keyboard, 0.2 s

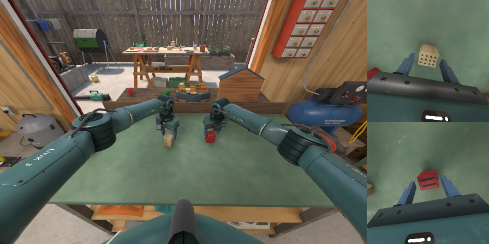R 158 510 519, -3 98 21, 99 0 15, 64. L -79 508 493, 1 100 0, -86 1 50, 64. Base. Head 0 40. Camera 582, 0 64 77, 100 0 0

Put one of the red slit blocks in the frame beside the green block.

R> f8 L> f10
